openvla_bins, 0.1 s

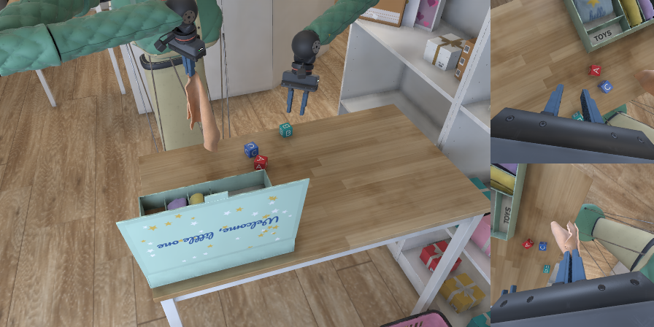R -173 -290 1208, 0 60 80, -80 -48 36, 3. L 167 -176 1270, -10 92 39, -92 -23 31, 34. Base. Camera 962, -4 -73 -68

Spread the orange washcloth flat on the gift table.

128 128 128 128 128 128 1 128 128 128 128 128 128 78 128 128 128
